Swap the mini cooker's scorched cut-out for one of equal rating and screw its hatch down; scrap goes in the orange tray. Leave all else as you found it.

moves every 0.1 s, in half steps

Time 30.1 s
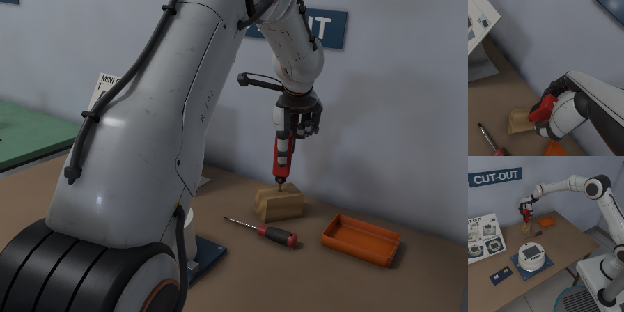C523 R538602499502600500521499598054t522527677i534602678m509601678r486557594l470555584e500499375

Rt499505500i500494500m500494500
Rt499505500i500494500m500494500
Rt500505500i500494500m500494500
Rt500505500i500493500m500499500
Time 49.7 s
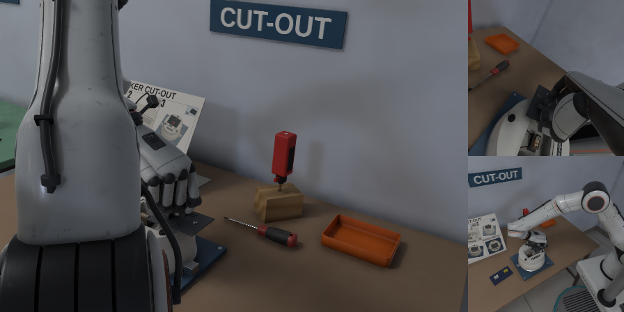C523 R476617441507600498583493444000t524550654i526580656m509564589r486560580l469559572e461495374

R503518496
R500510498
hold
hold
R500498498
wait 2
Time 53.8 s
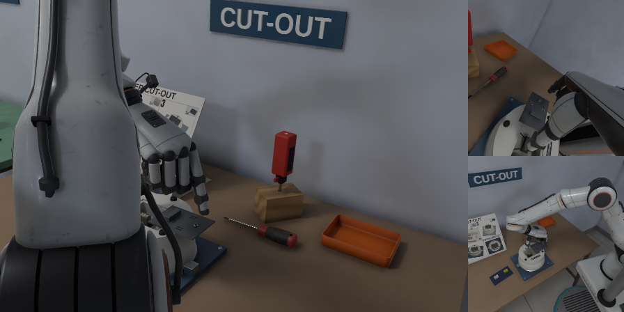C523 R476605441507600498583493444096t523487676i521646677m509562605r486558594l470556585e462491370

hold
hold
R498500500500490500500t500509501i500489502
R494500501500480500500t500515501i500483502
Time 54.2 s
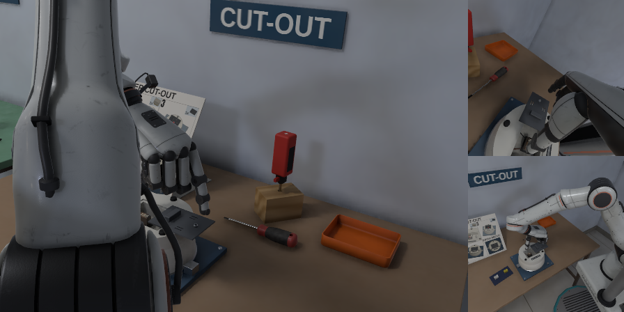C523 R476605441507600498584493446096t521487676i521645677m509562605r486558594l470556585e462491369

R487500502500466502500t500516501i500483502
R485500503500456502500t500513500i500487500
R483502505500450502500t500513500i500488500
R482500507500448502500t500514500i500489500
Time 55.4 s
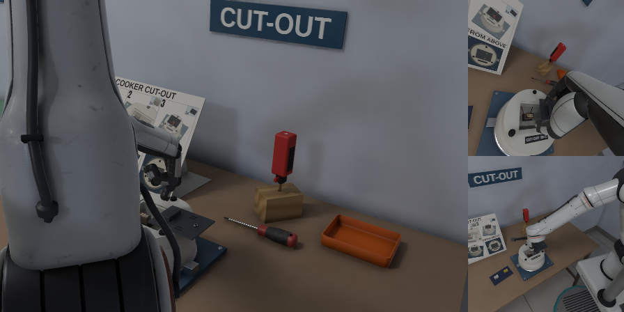C523 R464607446503600499584498554024t522533677i522594678m509562605r486558594l470556585e464478349

R484504507501446504500t500511500i500494500
R485506505501448504500t500511500i500496500
R489512504501462504500t500501499i500495499
R495516503502476502500t500506498i501489497m500500497r500500497l500500497
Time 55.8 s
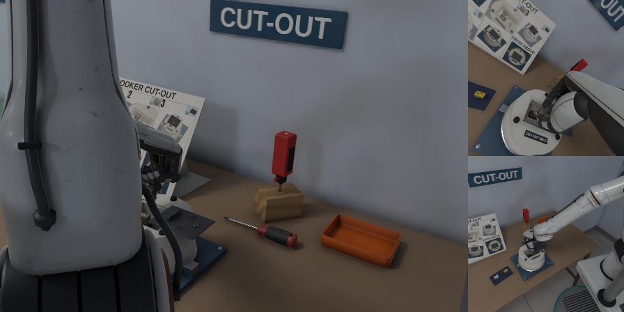C523 R460609447501600499560500580008t522545677i522586678m509562605r486558594l470556585e467476345

R498512502t500503500i499500500m500500501r500499500l500499500
Rt500506499i500497499m500500499r500500499l500500499
R502498498500500502500t501510497i502492497m500500496r500501497l500501497
Rt500498501i500503501m500500501r500500501l500500501
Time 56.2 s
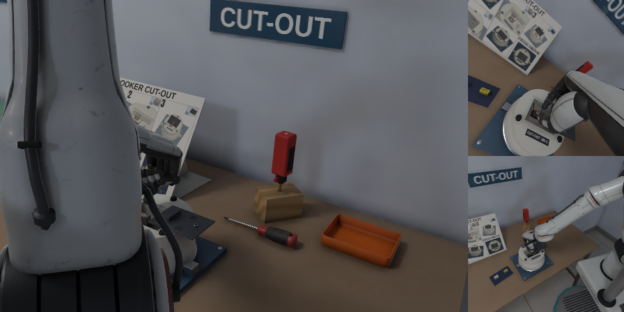C523 R460611448500600499555500583000t522551675i523578676m509562603r486558592l470556583e467476345

R502498498t500496502
R500500498t499495502l500500502
R502514498l501500501
R504528499502500500500
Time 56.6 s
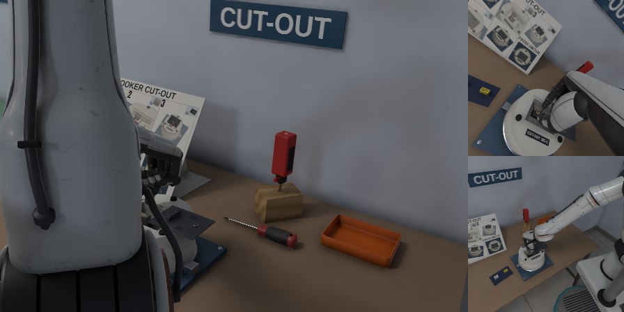C523 R460612448500600499555501583004t522548676i523585678m509562606r486557594l469556584e467476346

R504530499i499501500
R502524498
R500518498
R501516496
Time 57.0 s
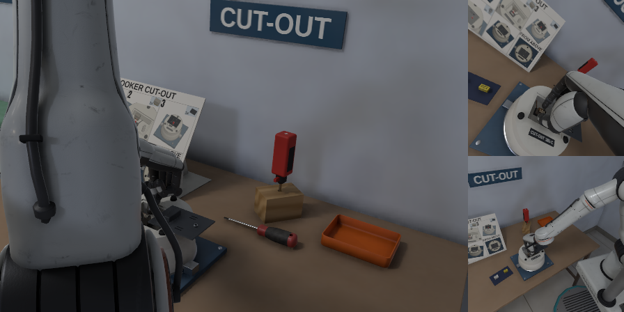C523 R460618448500600500555500583004t521548676i522585678m509562606r486557594l470555585e466478350

R500510498
hold
hold
Ri500502500
Rt500502500i500498500
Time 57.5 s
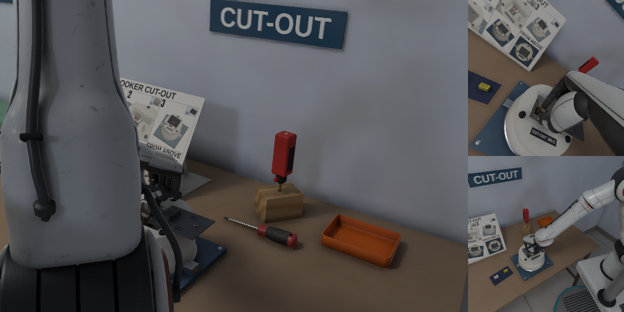C523 R460620448500600500555500583004t521548676i522584678m509562606r486557594l470555585e466479351

R502498498t500504500i500496500
hold
Rt500499500i501495500
Rt500504499i500496499m500500499
Rt501512496i502489496m500500496r500501497l500501497
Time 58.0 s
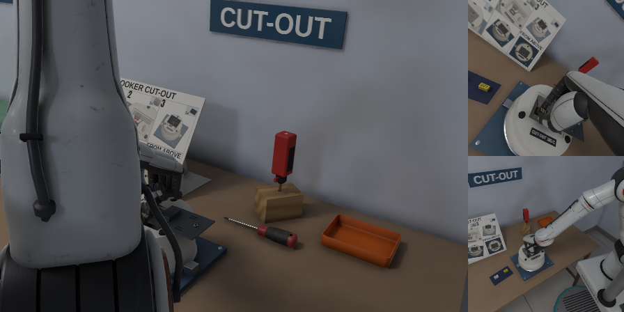C523 R461620448500600500555500583002t521548677i523581679m509562606r486557594l470555585e466479351

Rt502520494i503483493m500499495r500500496l501500496
Rt502520493i503482493m500500495r500500496l501501496
Rm500500495r500500496l501501496
Rm500500495r500500496l501501496
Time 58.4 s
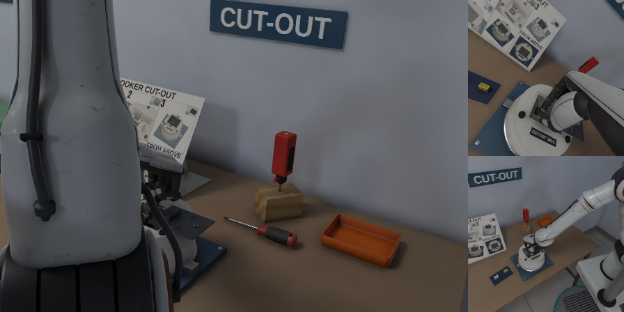C523 R461620448500600500555500583000t522550676i523580678m509562599r486557589l470556580e466479351

Rm500500496r499500496l500501497
Rm500500496r499501496l500501497
Rm500500496r500501496l500501497
hold
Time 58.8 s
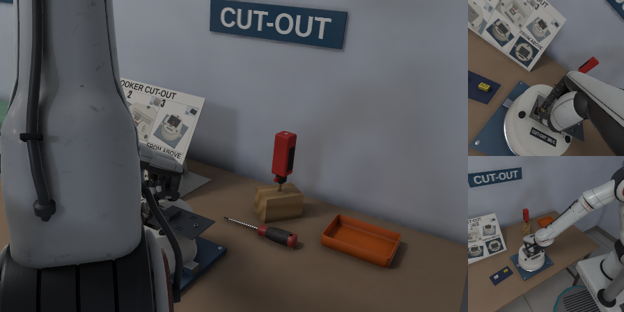C523 R461620448500600500555500583000t522550676i523580678m509562594r486558584l470558576e466479351

R500492498m500500496r500501497l500501497
R500486498
R500482498m500501497r499502498
R500478498
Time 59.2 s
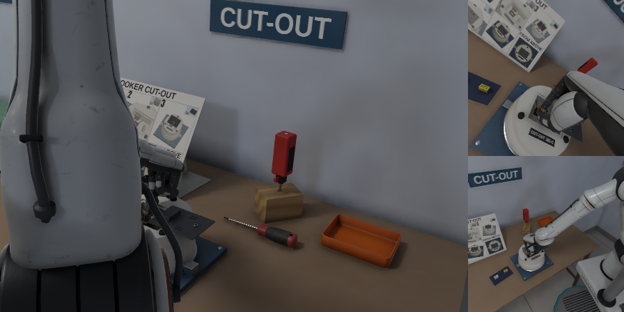C523 R460618448500600500555500583000t522551676i523580678m509562590r486559581l469559573e466478349

R504464499
R512448500m500501499r500502499
R540440504500496500500
R571442510498490500500
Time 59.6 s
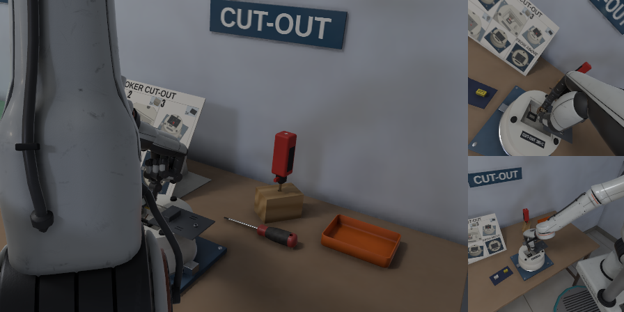C523 R464608448500600500555500584000t522551676i523580678m509564589r486561580l469559573e469475343

R593446512500488500500
R597452513500488500500
R601456514500488500500
R601460514500488500500
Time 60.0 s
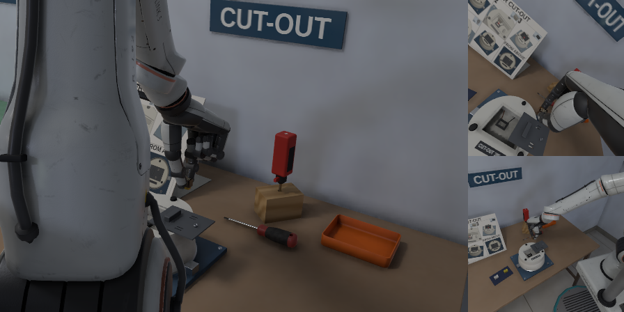C523 R485598452499600500546501589000t522551676i523580678m509564589r486561580l469559573e476473336

R599468513500490498500
R599474513502490498500
R598482511500488498500
R595484513500488498500
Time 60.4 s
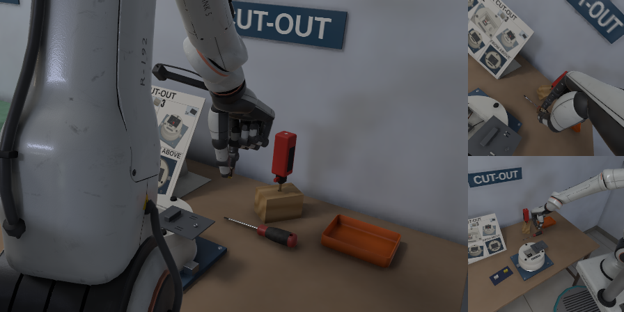C523 R506592455499600499539501592000t522551676i523580678m509564589r486561580l469559573e481473337

R591488512502490498500
R592494510502490498500
R596500511500490498500
R602508512500488498500
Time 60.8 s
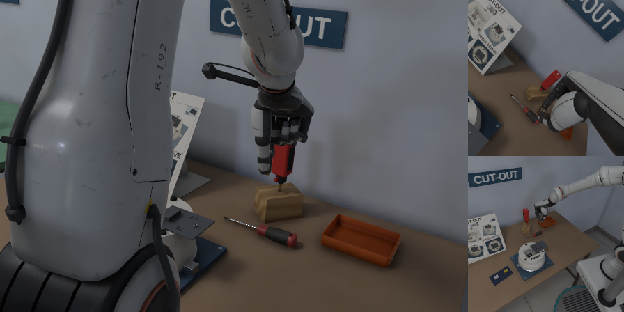C523 R526591458500600499531501595000t522551676i523580678m509564589r486561580l469559573e488475342

R604518512502488500500
R602530512502488500500
R600538511502486498500
R595548513502486498500
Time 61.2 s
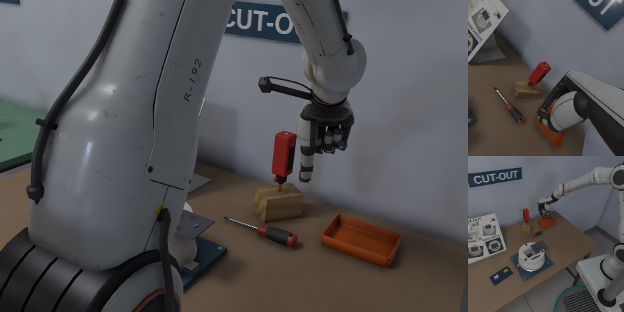C523 R548598462499600499521501598000t522551676i523580678m509564589r486561580l469559573e500482352

R591554512502488498500
R588562511502488498500
R582564510502488498500
R580570510502488498500
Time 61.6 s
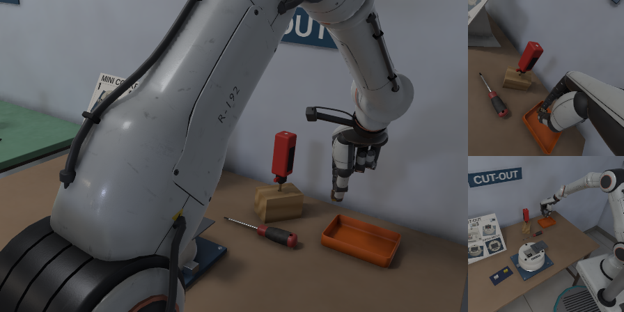C523 R567611465499600499512501599000t522551676i523580678m509564589r486561580l469559573e514494361

R576570509502488498500
R568566507502490498500
R556554507502492498500
R536536503502494498500
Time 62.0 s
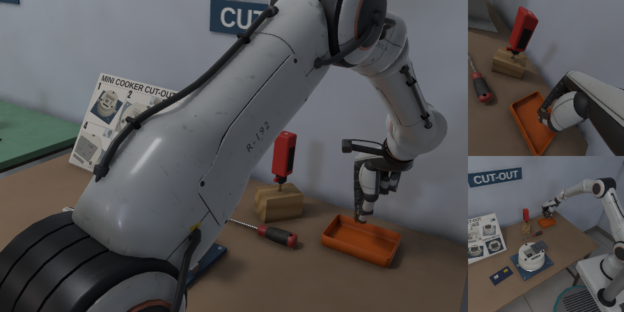C523 R583625467499600499504501600000t522551676i523580678m509564589r486561580l469559573e526509368

R516518501
R504506499
hold
R500498498500500498500
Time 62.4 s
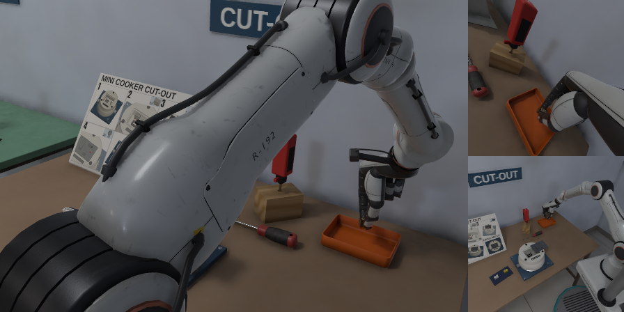C523 R585628467499600500503500600000t522551676i523580678m509564589r486561580l469559573e528512368

hold
hold
R496518497
R496536497
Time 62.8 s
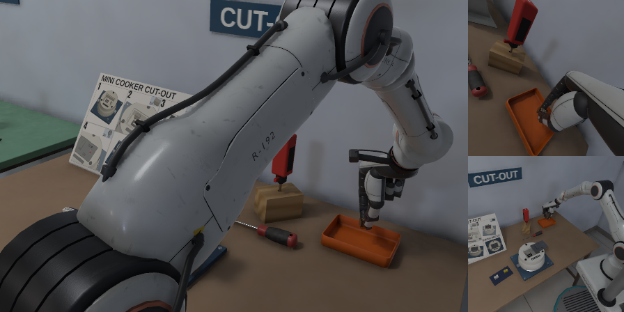C523 R585629467500600500503500600000t522551676i523580678m509564589r486561580l469559573e528512369

R496540497
R498530498
R498526498
R499524496
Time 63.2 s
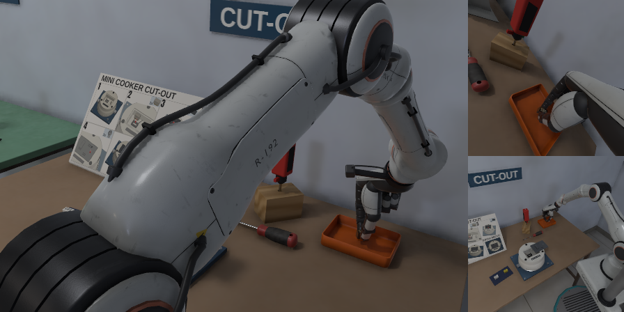C523 R585637467500600500503500600000t522551676i523580678m509564589r486561580l469559573e530516370

R498514498
hold
hold
hold
Rt501509498i502491497
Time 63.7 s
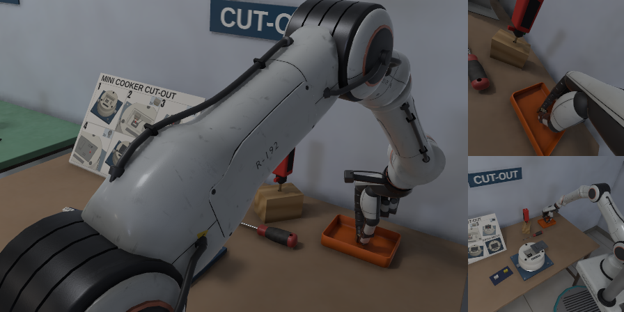C523 R584639467500600500503500600000t522551676i523580678m509564589r486561580l469559573e530517371

Rt501500500i500499500
Rt500499500i500501500
Rt500499500i499502500
Rt500499500i500502500
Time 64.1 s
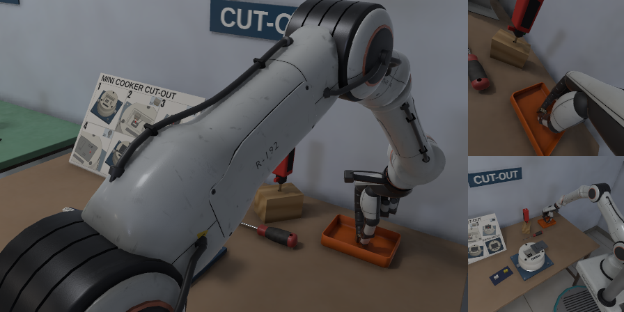C523 R584639467500600500503500600004t522548676i523582678m509564589r486561580l469559573e530517371

Rt500498500i499503500
Rt500493500i499508500m500498506r500497504l500500503
Rm500499506r500496505l500499505
Rt500497500m500498511r500498509l501496506
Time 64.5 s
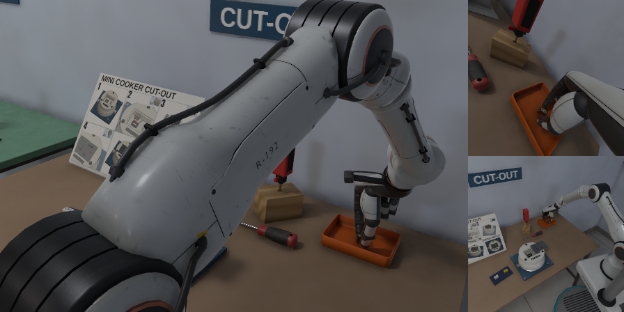C523 R584639467500600500503500600013t521542676i522589678m509563595r486558584l469558576e530517371

Rm499500506r500499505l501498507
R500486498m499501505r500500503l500500504
R500466498m500500503r500500503l500501504
R496452497m500500503
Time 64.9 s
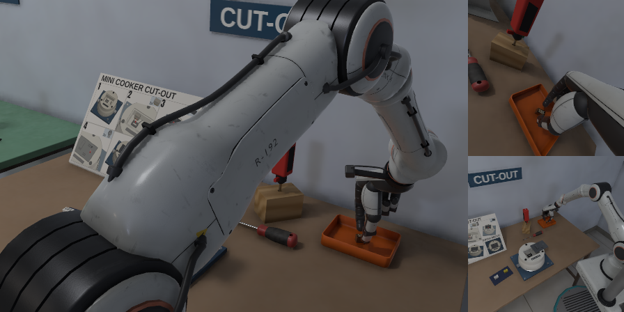C523 R585634467500600500503500600013t521543676i522591678m509562602r486557590l469557583e530516370

R489448496m500500503r500500503l501499503
R474448497m500500503r500500503l501499501
R456448495500502500500l501499501
R438444494500506500500m500500502
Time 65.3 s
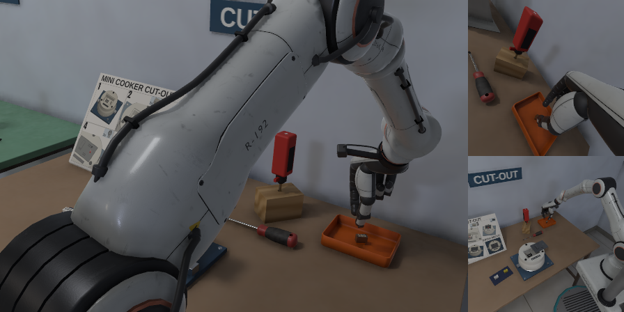C523 R578624467500600501504499600012t521543676i522590678m509562605r486557593l470556585e525507367

R422438493500506500500
R416434494498506502500
R412434493498506502500
R412434493498506502500
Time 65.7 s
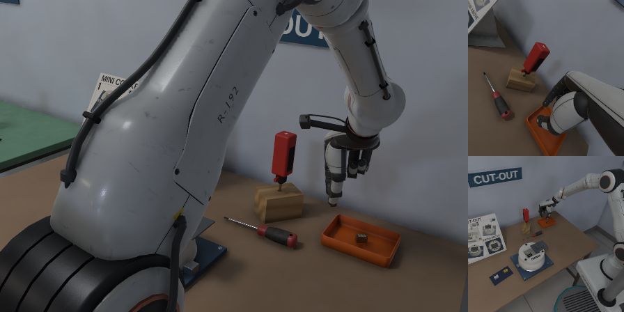C523 R560610466500600501509499600012t521543676i522590678m509562605r486557593l470555585e512493361

R410436492500506502500
R409440494500506500500
R405446494498506502500
R401452497498506502500
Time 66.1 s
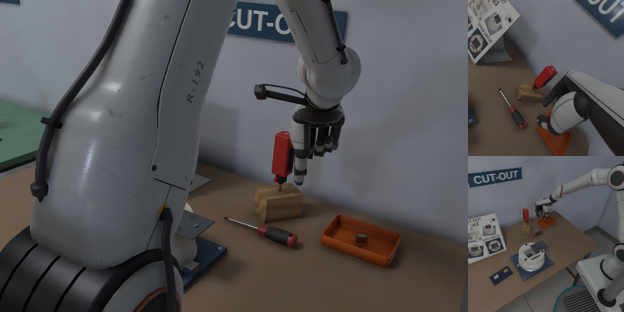C523 R539598465500600501515499599012t521543676i522590678m509562605r486557593l470555585e499482353

R400458499498506502500
R396464498498506502500
R396470500498506500500
R394476501500506500500
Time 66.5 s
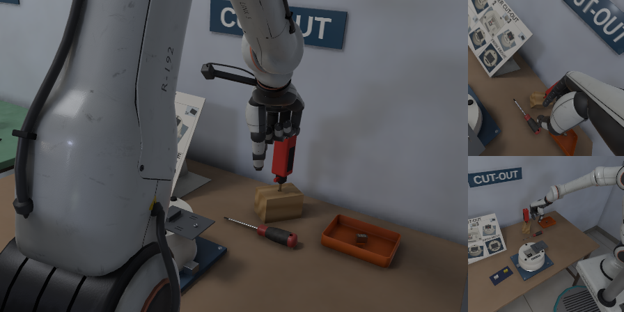C523 R517591465501600500520499598012t521543676i522590678m509562605r486557593l470555585e488477346

R393482503500506502500
R393488503500506502500
R393492503500506502500
R391498505500506502500
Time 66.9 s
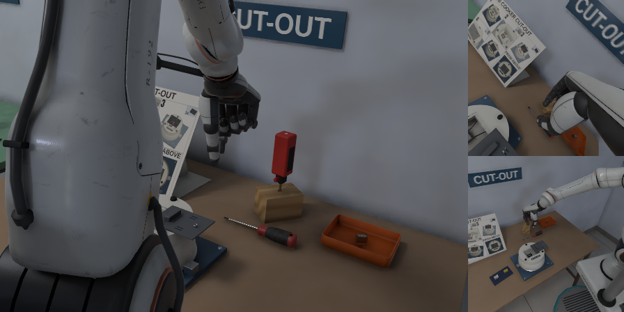C523 R494589466500600501524499597012t521543676i522590678m509562605r486557593l470555585e481475343

R391504507500506502500
R392510509500506502500
R395516508500506502500
R396522510500506500500
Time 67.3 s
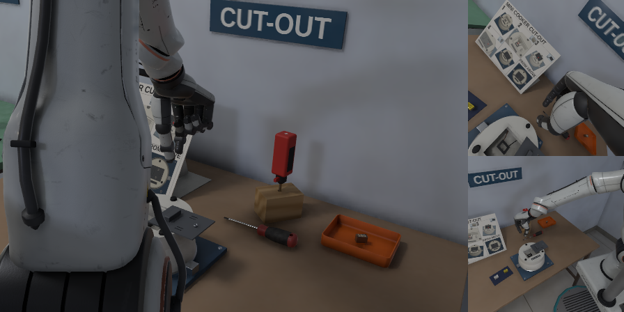C523 R471592469500600500529500596012t521543676i522590678m509562605r486557593l470555585e474476345

R398526511500506500500
R398532512500506502500
R402536513500506502500
R406542514502506502500
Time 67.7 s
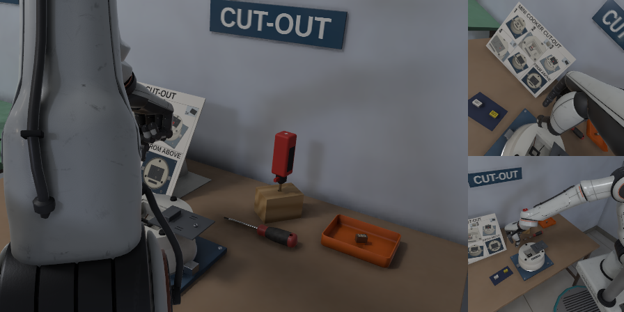C523 R449599472500600499534500594012t521543676i522590678m509562605r486557593l470555585e466480353

R406548514502506500500
R407552514502506500500
R411554517502506502500
R415556516500506502500
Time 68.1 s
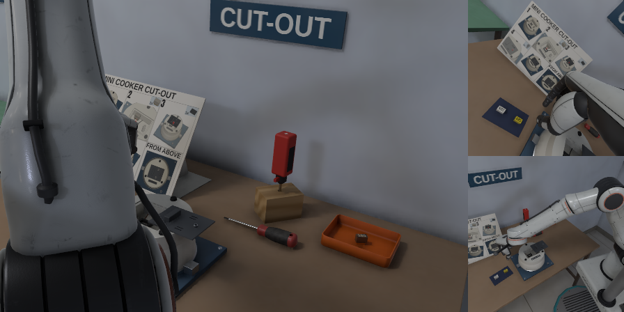C523 R429611476500600500539500592012t521543676i522590678m509562605r486557593l470555585e456488363

R413558516500506500500
R420552515502506500500
R434542514
R455528510502502502500
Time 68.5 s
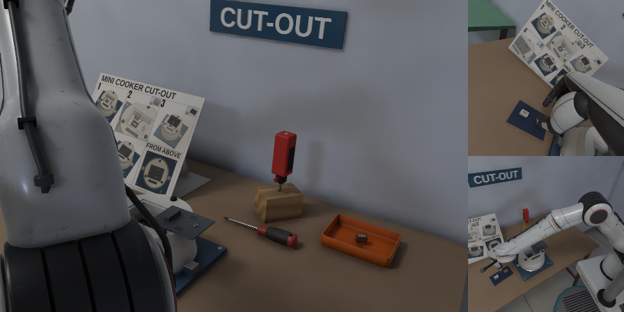C523 R413622479501600499542500591012t521543676i522590678m509562605r486557593l470555585e445499371

R473516503502502502500
R488508500
hold
R500498500
hold
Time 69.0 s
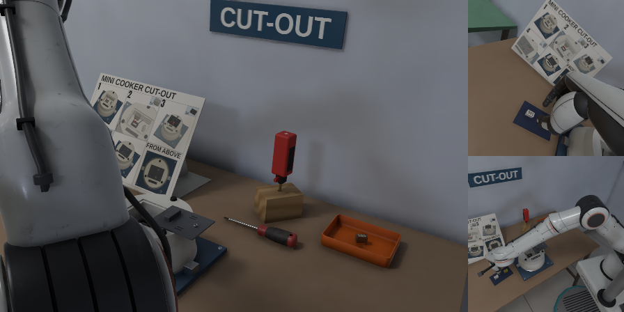C523 R410624480500600500543500590012t521543676i522590678m509562605r486557593l470555585e443501372

hold
R494518501502502498500
R487536504507502497500
R487544504507500497500
